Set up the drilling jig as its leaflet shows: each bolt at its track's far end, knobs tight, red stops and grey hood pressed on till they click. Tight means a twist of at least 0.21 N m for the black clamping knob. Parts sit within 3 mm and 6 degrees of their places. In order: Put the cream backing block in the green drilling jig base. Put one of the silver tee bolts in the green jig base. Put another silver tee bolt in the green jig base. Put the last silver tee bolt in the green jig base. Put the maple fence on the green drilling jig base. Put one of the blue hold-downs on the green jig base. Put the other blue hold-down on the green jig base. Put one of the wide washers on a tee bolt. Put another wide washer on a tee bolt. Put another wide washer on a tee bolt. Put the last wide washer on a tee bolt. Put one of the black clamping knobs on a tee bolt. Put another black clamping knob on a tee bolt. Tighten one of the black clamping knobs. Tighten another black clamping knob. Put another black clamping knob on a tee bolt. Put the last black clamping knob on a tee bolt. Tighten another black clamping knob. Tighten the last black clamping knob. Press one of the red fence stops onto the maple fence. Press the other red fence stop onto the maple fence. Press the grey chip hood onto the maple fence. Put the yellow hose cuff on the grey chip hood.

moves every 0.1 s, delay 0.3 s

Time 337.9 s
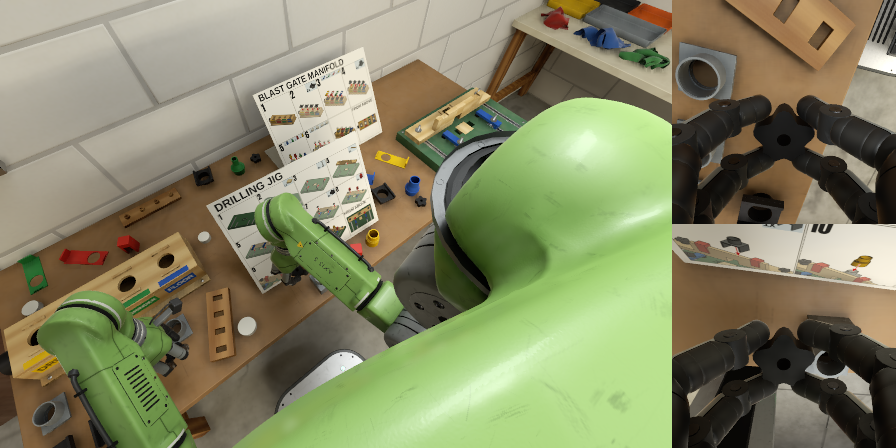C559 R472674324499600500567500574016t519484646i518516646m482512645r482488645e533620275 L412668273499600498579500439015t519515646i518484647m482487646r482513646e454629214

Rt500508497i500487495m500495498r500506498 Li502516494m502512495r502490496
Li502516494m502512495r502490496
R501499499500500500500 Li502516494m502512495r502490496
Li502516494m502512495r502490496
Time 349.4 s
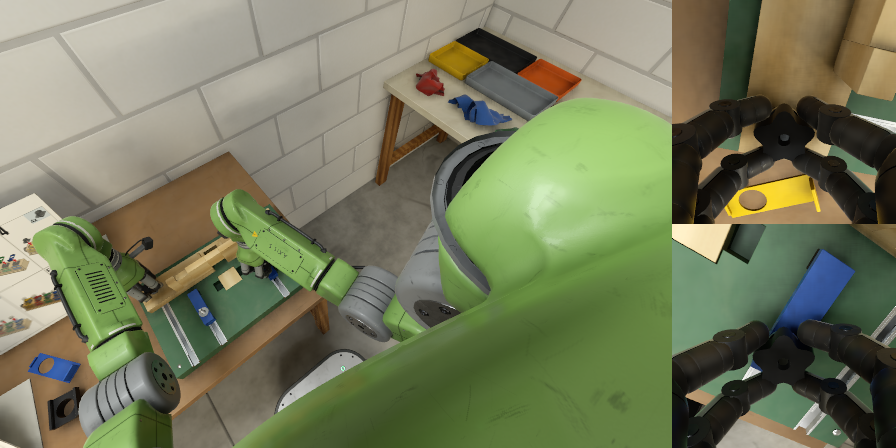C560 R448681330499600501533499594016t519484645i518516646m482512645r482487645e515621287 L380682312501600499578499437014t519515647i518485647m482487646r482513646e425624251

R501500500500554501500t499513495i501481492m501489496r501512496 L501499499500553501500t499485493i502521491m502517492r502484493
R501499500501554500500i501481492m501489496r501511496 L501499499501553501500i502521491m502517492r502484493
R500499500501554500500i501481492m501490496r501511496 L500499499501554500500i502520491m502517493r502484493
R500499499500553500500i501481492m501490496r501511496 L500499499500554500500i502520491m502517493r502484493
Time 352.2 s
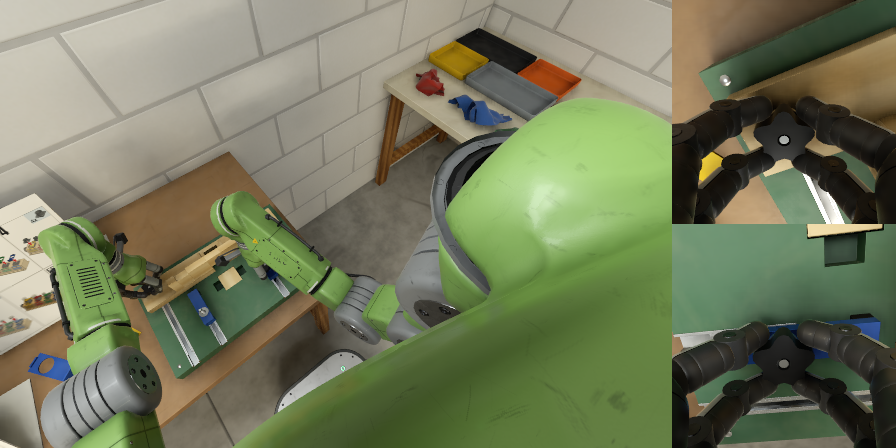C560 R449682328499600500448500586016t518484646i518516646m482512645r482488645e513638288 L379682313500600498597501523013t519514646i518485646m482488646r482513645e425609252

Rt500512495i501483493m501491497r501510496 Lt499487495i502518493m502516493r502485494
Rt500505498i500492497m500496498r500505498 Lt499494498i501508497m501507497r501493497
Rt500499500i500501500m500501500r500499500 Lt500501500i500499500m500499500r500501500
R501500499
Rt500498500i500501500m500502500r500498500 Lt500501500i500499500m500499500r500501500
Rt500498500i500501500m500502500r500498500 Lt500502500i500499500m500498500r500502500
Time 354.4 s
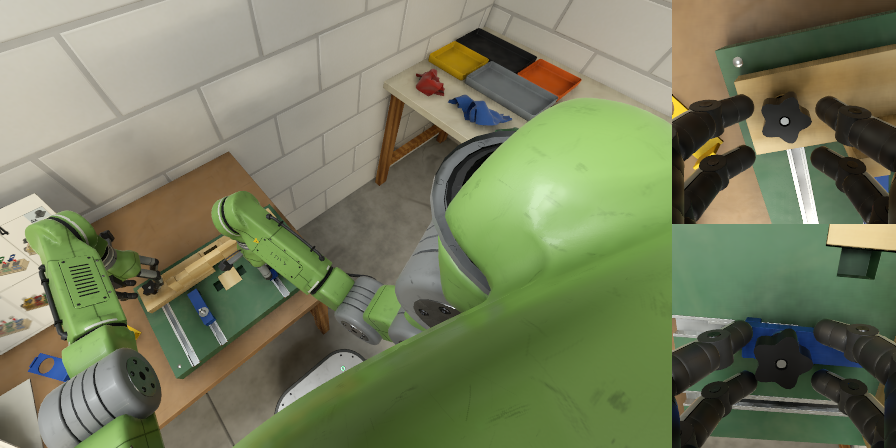C560 R449682327499600499421500562037t519474647i518526646m482526646r482474646e514637288 L379676313501600498583500556037t519527646i518474647m482473646r482527647e426609251

R501499500500447500500 L501499499500447500500
R501499500500448500500 L501499500500447500500
R501500499500448500500 L501499499500447500500
R501500499500447500500 L501499499500447500500
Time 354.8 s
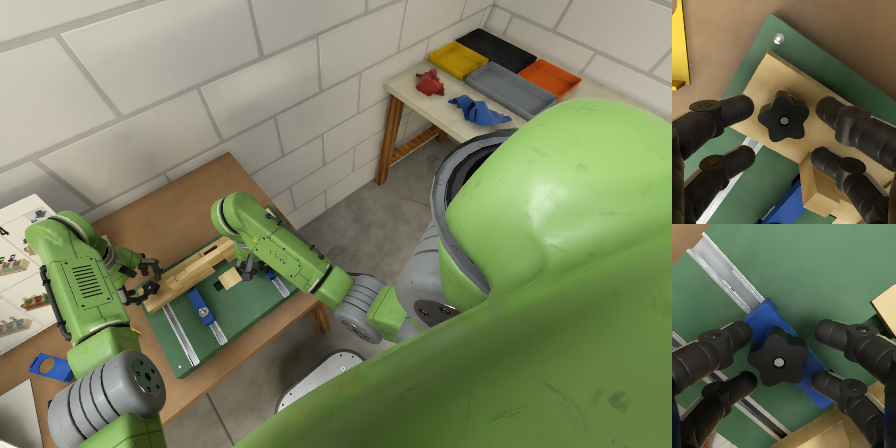C560 R450682327500600499401500488037t519474647i518526646m482526646r482474646e514635288 L378677313502600499520500598037t519527646i518474647m482473646r482526647e426612251

R501499499500447501500 L501500499500447500500e499503501
R501499499500448501500 L501500500500447500500
R501500499500447500500 L501499499500447500500
R500499500500447500500 L501499499500447500500
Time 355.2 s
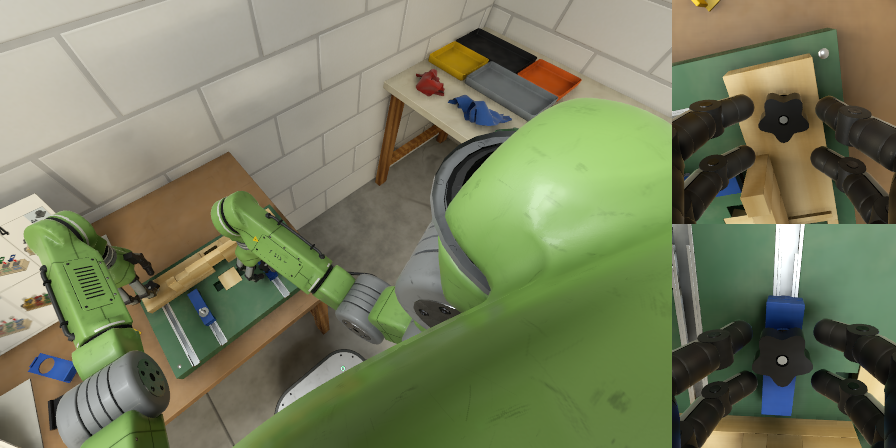C560 R452682328501600499437500422037t519474647i518526646m482526646r482474646e514633287 L377676313502600501445500584037t519527646i518474647m482473646r482526647e426615251

R500499500500447500500 L501499499500447500500
R501500500501447500500 L501499500500447500500
R501500499501447500500 L500499500500447500500
R501499499500448500500 L500499499500447500500
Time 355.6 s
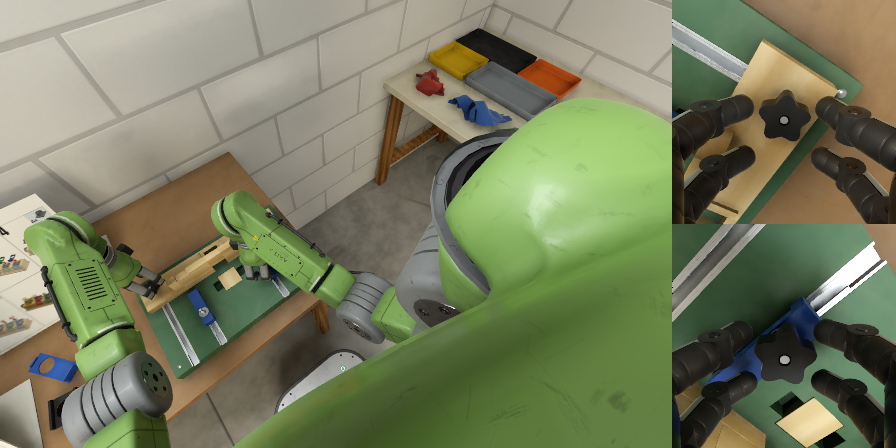C560 R452682329501600499509499400037t519474647i518526646m482526646r482474646e514631287 L377676312501600502402500521037t519527646i518474647m482473646r482526647e425617251

R501499499500448500500 L501499499500447500500
R501499499500447501500 L501499499500447500500
R501500499500447500500 L501499499500447500500
R501499500500447500500 L501499499500447500500
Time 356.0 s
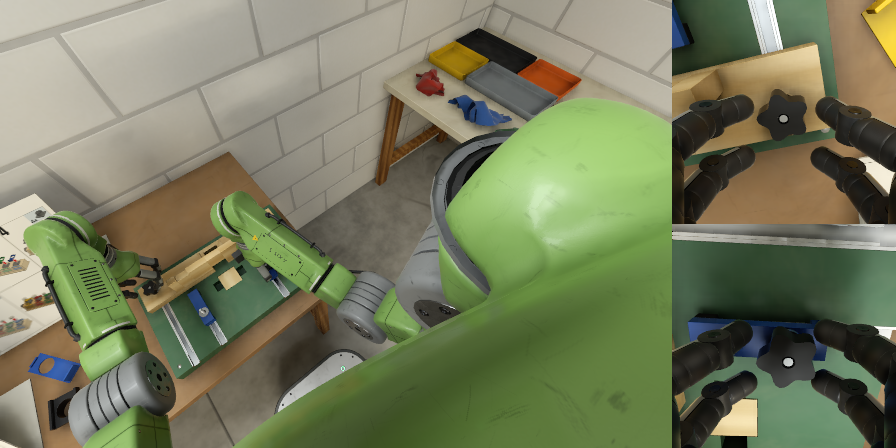C560 R451682330501600501576499435037t519474647i518526646m482526646r482474646e514629287 L377676311499600502415500447037t519527646i518474647m482473646r482526647e425620251

R501499500500447500500 L501499500500447500500
R501499499500448500500 L500500499500447500500
R501499499500448500500 L500500499500447500500
R501499499500447500500 L501500499500447500500
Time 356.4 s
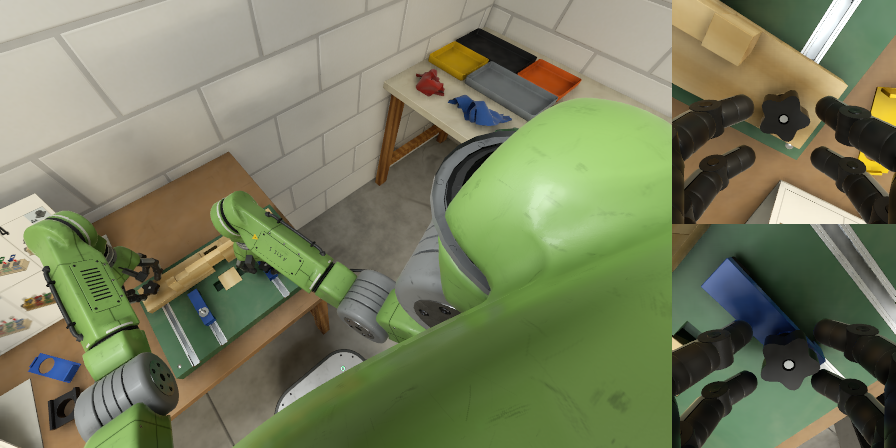C560 R450682331500600501599499517037t519474647i518526646m482526646r482474646e515626287 L378676311498600501487500401037t519527646i518474647m482473646r482526647e425623251

R501499499500447500500e500490500 L502500499500448500500
R501499499500462501500 L501506500500462500500
R503500498 L501516499501483500500
R503499499500497500500 L501517498
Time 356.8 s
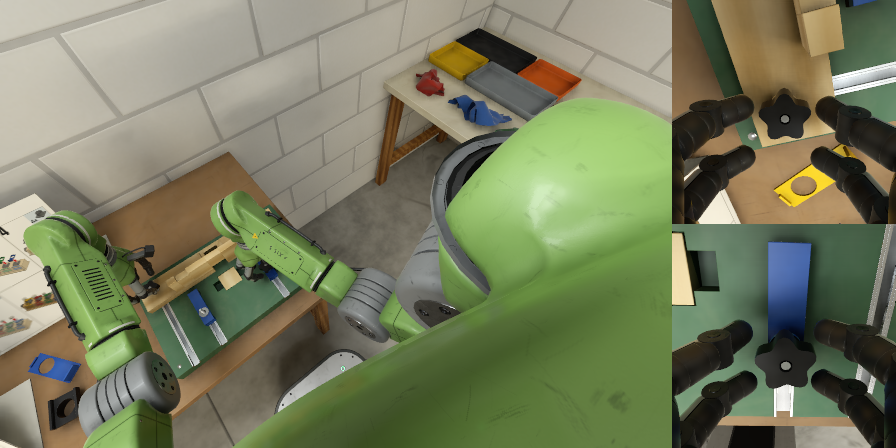C560 R448682330500600501559499581037t519474647i518526646m482526646r482474646e515623287 L379677311498600499560500420037t519527646i518474647m482473646r482526647e425625252

L501509499
hold
L501500499
Rt500502500r500501500 Lt500499500i500501500m500501500r500498500
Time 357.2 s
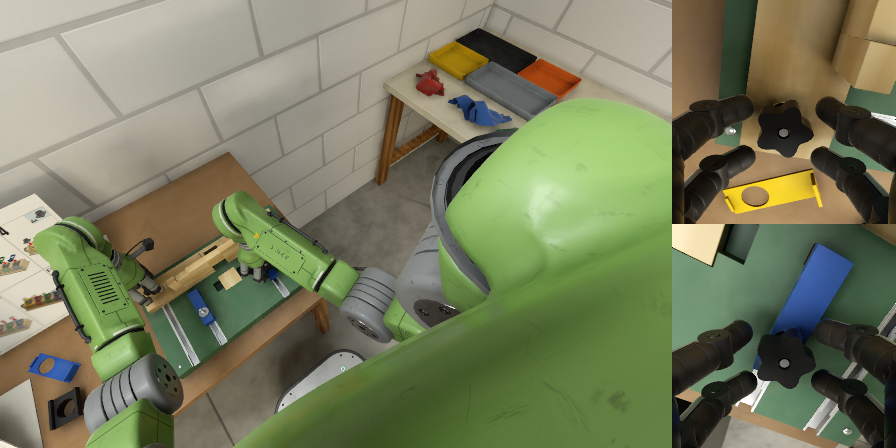C560 R449682329499600501538500593037t519474647i518526646m482526646r482474646e516622286 L379682312499600499578500437037t519526646i518474647m482473646r482526647e425627251

Rt500507500i500494500m500494500r500506500 Lt500494500i500507500m500506500r500492500
Rt500513500i500489500m500489500r500512500 Lt500488500i500512500m500512500r500487500
Rt500512500i500489500m500489500r500512500 Lt500488500i500512500m500512500r500488500
Rt500506500i500494500m500495500r500505500 Lt500495500i500506500m500506500r500494500
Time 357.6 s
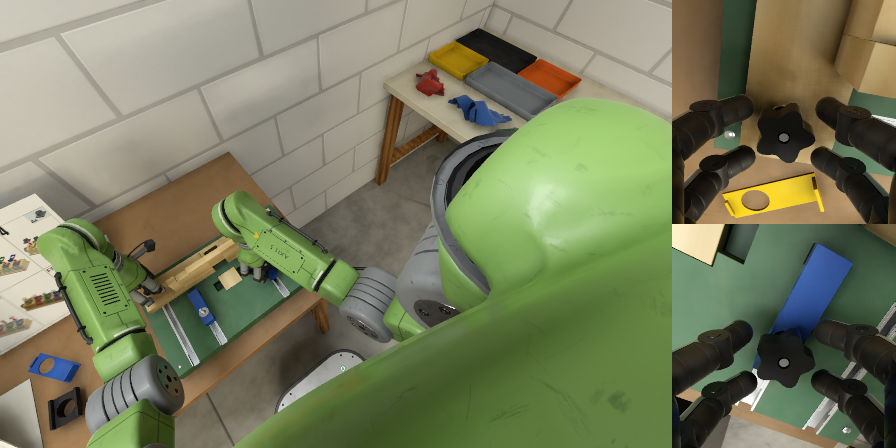C560 R449682329499600501538500592036t519474647i518526646m482526646r482474646e516622286 L379683311499600499577500437037t519526646i518474647m482473646r482526647e426627251

Rt500500499i500495500m500501500r500502500 Lt500498500i500502499m500501500r500497499
Rt500504499i500497499m500496499r500504499 Lt500495498i500509497m500508497r500490496
Rt500510497i500490497m500488496r500511496 Lt500489495i500517493m500516493r500483492
Rt500513495i500486494m500482493r500516493 Lt500487494i500521491m500520491r500479490
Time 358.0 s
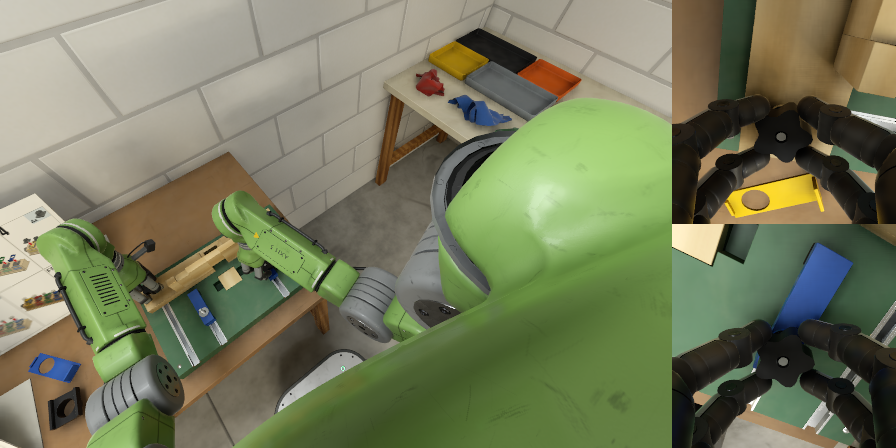C560 R449682329499600501538500592015t519485647i518517647m482518647r482484647e516622286 L379683312499600499577500437016t519515647i518483647m482483647r482516648e425627251

R500500499500516500500t500510496m500484494 L501499499500516500500m500517492
R501500499500538500500t499510496r500513496 L501498499500538500500r500483492
R501499500500551500500i500486494r500512496 L501498500500551500500
R501499500500555500500t499511495i500484493m500484494r500514494 L501498500500554501500
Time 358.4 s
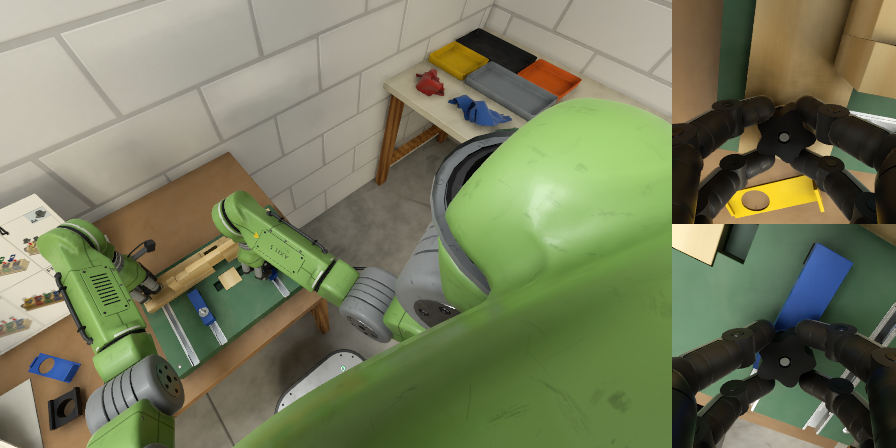C560 R449682329499600501538500592010t519488647i518515646m482516646r482487646e516622286 L379683311499600499577500437011t519513646i518487646m482487645r482511645e426627251

R501499499500555500500t500513494i500482492m500482493r500516493 L501498499500555501500e500492501
R501500499501555500500t500514493i500481491m500481492r500517492 L501498499500556500500
R501500499501555500500t500514494i500481492 L501498499500556500500
R501500500500555500500 L500498499500555500500
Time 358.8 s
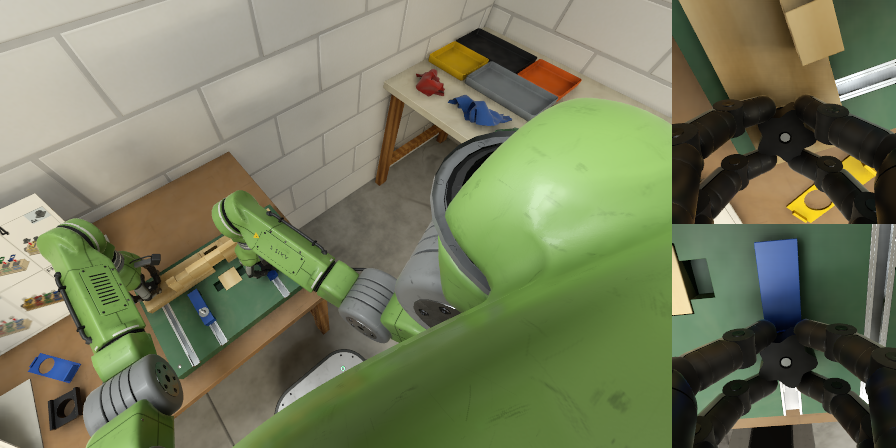C560 R450682330500600501591500541009t519488646i518514646m482515646r482488646e515625287 L379683311498600500513501401010t520513645i518487646m482488645r482510645e426625251

R501499500500555500500i500482492 L500498499500555501500
R500499500500556500500 L500498500500555501500
R500499499500556500500 L500498500500555500500
R501499499500555500500 L500498500500555500500
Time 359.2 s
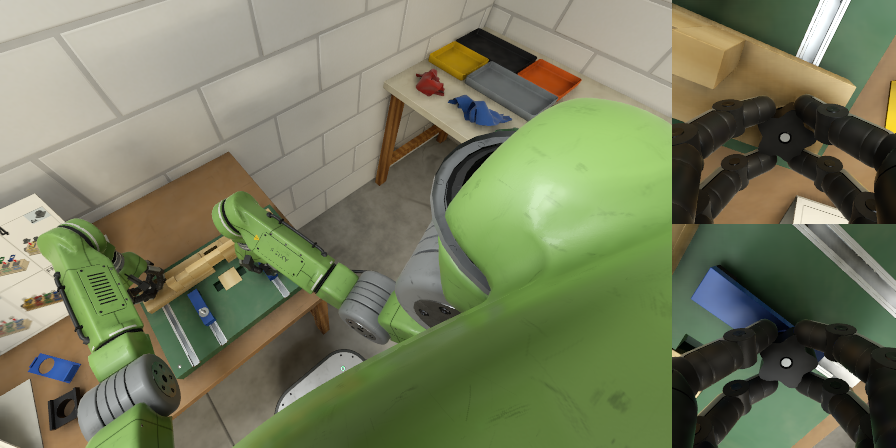C560 R451682331501600501596500472009t519489646i518514646m482514646r482488646e515627287 L378683311499600501446501416010t520513645i518487646m482488645r482510645e426623251

R500499499500555500500 L500498500500555501500
R500499500500555500500 L500498500501556501500
R500499500500555500500 L500498499501556500500
R501499500500555500500 L500498499500555500500
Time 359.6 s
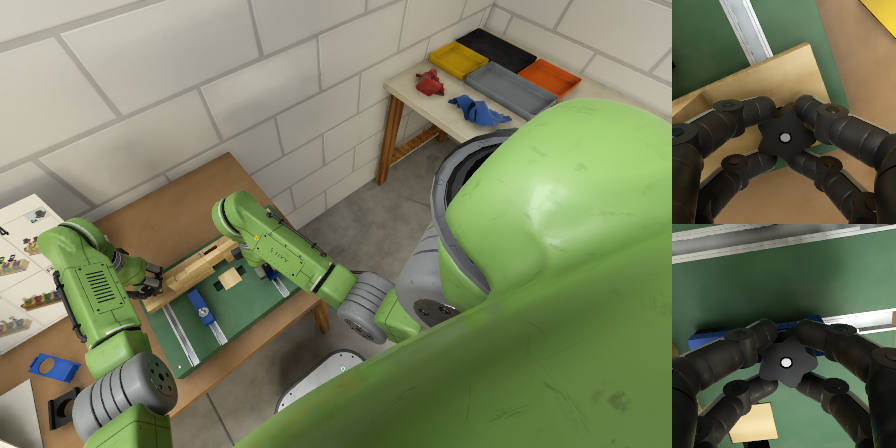C560 R452682330501600500537500407009t519489646i518514646m482514646r482488646e515631287 L377683312501600501400501491010t520513645i518487646m482488645r482510645e425621251

R501499499500555500500 L500498500500555500500
R500499499500556500500 L500498500501555500500
R500499499500556500500 L501498500501555500500
R500499499500555500500 L501498500501556501500e500491501
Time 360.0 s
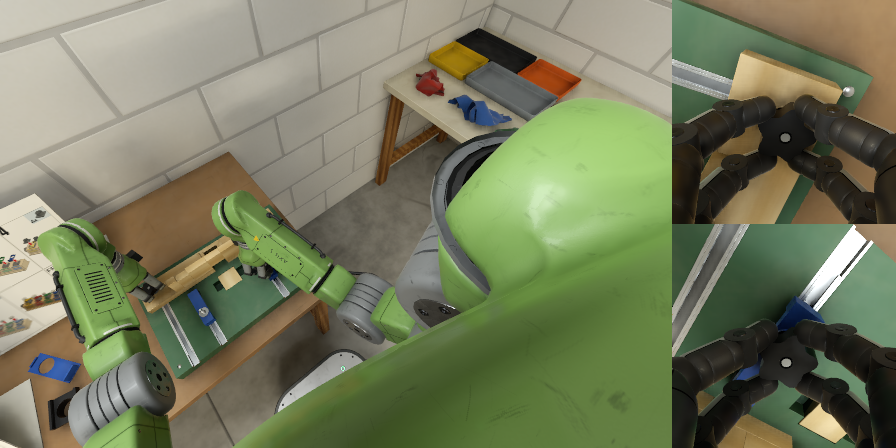C560 R452682328501600499459500409009t519489646i518514646m482514646r482488646e514633287 L377683313502600501425501566010t520513645i518487646m482488645r482510645e425619251

R500499500501555500500 L501498500500555501500
R500499500501555501500 L500498499500555500500
R501499500500555501500 L500498499500555500500
R501499500500555501500 L500498499501555500500
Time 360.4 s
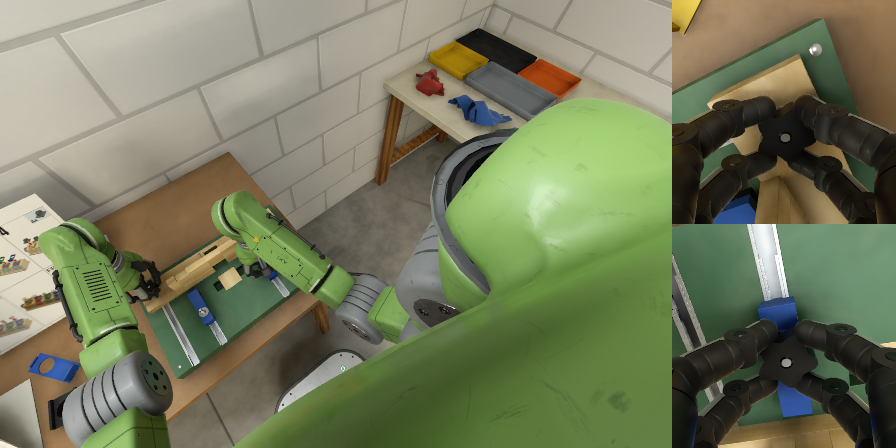C560 R451682327501600498405500467009t519489646i518514646m482514646r482488646e514635288 L378683313502600500496500600010t520513645i518487646m482488645r482510645e425616251

R500499500500555500500 L501498500501555500500
R500499500501555500500 L501498500500555500500
R500499500501555500500 L501498500500556500500
R500499500500555500500 L501498500500555500500
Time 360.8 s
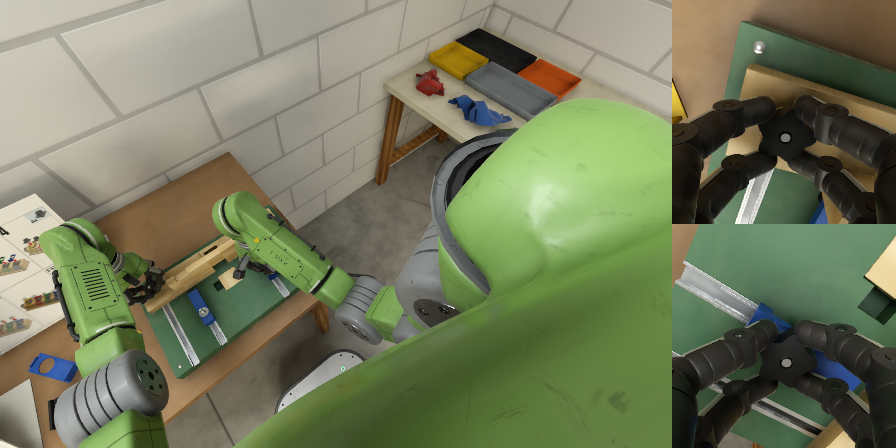C560 R450682327499600499407500537009t519489646i518514646m482514646r482488646e514637288 L378683313501600498562500579010t520513645i518487646m482488645r482510645e425614251

R500499500500539501500t499513494i500481491m500483493 L501498500500539500500
R500499500501518501500 L501498500500517500500
L501498499501504500500
R501499500500500500500
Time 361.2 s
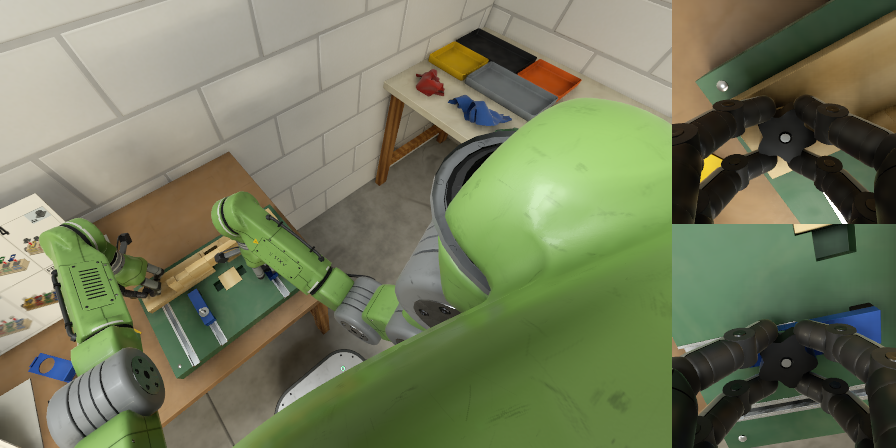C560 R449682328500600499469501595009t519489646i518514646m482514646r482488645e513639288 L379683313500600498600500502010t520513645i518487646m482488645r482510645e425611252

hold
L501498500
hold
hold
